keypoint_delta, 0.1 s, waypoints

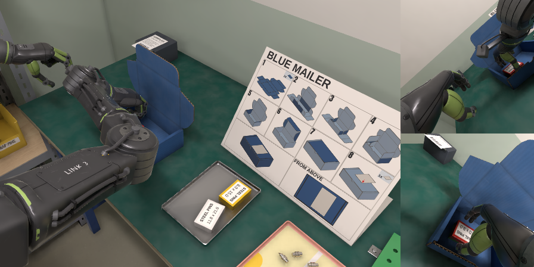R -213 655 756, 2 100 2, 74 -3 68, 60, tips 16 7 124, 24 83 125, 6 82 125, -10 41 65, -22 39 58. L -408 555 827, 31 93 20, -79 37 -49, 46, tips 15 -16 124, 24 -77 125, 6 -77 125, -10 -40 66, -21 -39 59. Base. Camera 1506, 0 69 73, 100 0 0

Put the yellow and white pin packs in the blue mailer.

R496451497502499502496500495t499504500i500500500m500500500r500499501l501500502 L500500498505498505498500500t501499501i500500499m500500500r500500500l500499500 B500500500
